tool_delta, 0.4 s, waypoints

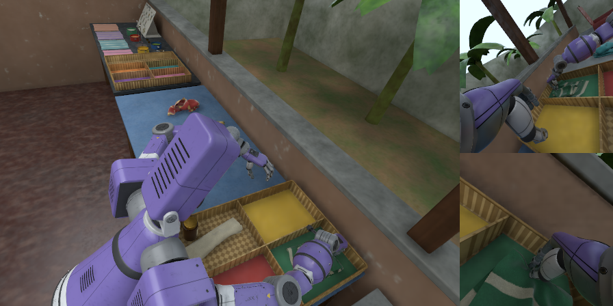R 553 994 551, 11 99 6, 89 -13 45, 0, tips 15 38 125, 24 52 126, 4 53 126, -13 47 121. L 217 783 749, 29 95 -10, -90 31 30, 50, tips 15 -14 124, 21 -79 125, 4 -80 125, -13 -80 122. Base. Camera 1025, 7 66 75, 99 -11 0

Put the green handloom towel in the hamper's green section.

R499504502t500498499i498507500m500506499r500513501 L500500500500500500499t500500500i500500500m500499500r500501500
